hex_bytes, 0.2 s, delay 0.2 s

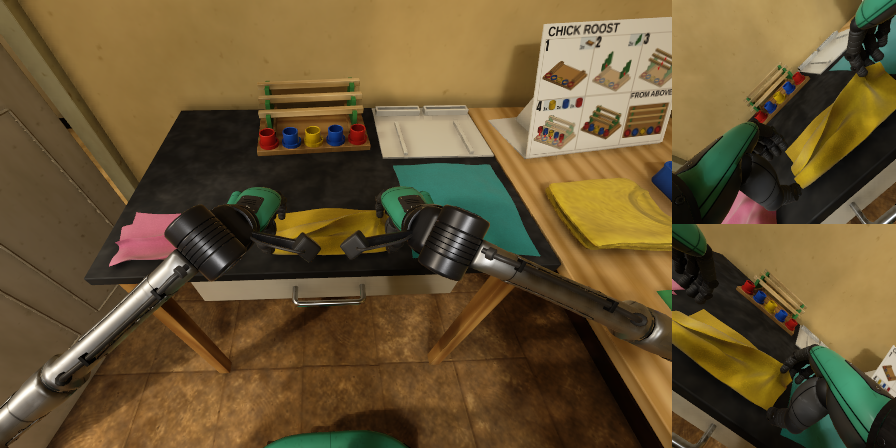R 95 412 335, -1 97 26, -12 -26 96, 53, tips 15 13 124, 21 81 125, 4 80 125, -12 78 122, -28 82 109. L -108 413 332, -1 97 25, -13 25 -96, 51, tips 15 -13 124, 21 -80 125, 4 -78 126, -13 -77 122, -28 -81 110. Base. Head -3 42. Camera 1280, 1 76 64, 100 -1 0

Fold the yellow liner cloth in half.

7D694480990B81A8027298008008008008008008008008008008008008008008007BB6C18056DF81F802747800800800800800800800800800800800800800800800800800800800800
